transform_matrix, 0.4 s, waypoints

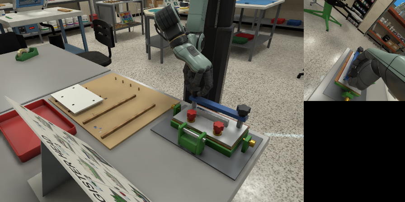R 482 142 1039, 1 0 -100, 24 97 0, 30, tips 20 30 148, 31 79 150, 8 80 150, -13 51 67. Base. Camera 1106 341 1399, -72 -45 -54, -51 86 -3
matrix: -0.972 0.236 0.008 0.482 0.236 0.972 0.002 0.142 -0.007 0.004 -1.000 1.039; gripper: 0.030; thumb: 0.020 0.030 0.148; index: 0.031 0.079 0.150; middle: 0.008 0.080 0.150; ring: -0.013 0.051 0.067
base: 0.000 0.000 0.000

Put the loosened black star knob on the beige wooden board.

matrix: -0.984 0.180 0.001 0.482 0.180 0.984 0.002 0.142 -0.001 0.002 -1.000 1.046; gripper: 0.015; thumb: 0.021 0.045 0.145; index: 0.029 0.072 0.149; middle: 0.008 0.074 0.148; ring: -0.013 0.050 0.068
